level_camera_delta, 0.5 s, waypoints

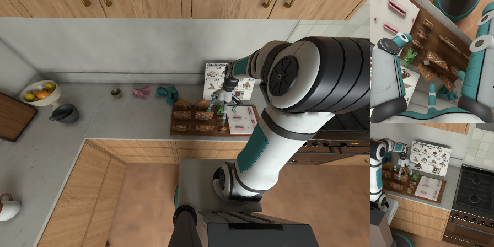R 223 604 487, 1 100 0, -93 1 36, 131, tips 0 -74 147, 113 -37 129, 43 59 147, -43 59 147, -113 -37 129. Camera 850, 0 86 51, 100 0 0

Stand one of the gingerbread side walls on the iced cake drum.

R475533486500542500466t500513500i500500500m487483500r513483500l500500500
